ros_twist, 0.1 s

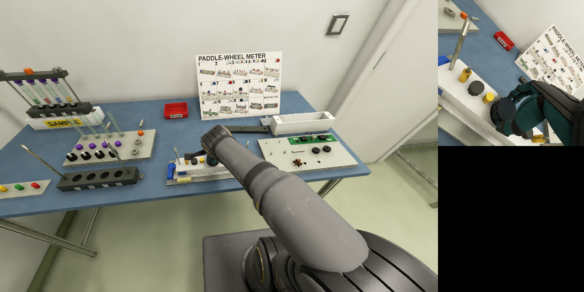R 390 126 67, -1 0 -100, 100 -9 -1, 40, tips 11 13 104, 20 65 105, 6 65 105. Base. Head -7 47. Camera 18 149 529, 68 -8 -73, -12 -99 0

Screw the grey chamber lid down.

twist: {linear: {x: 0.000, y: 0.000, z: 0.000}, angular: {x: -0.01, y: -0.02, z: -1.75}}
gripper: {position: 0.025}
thumb: {thumb_x: 0.000, thumb_y: 0.000, thumb_z: 0.000}
index: {index_x: 0.000, index_y: 0.000, index_z: 0.000}
middle: {middle_x: 0.000, middle_y: 0.000, middle_z: 0.000}
cmd_vel: {linear: {x: 0.000, y: 0.000}, angular: {z: 0.00}}
head: {pan: 0.00, tilt: 0.00}
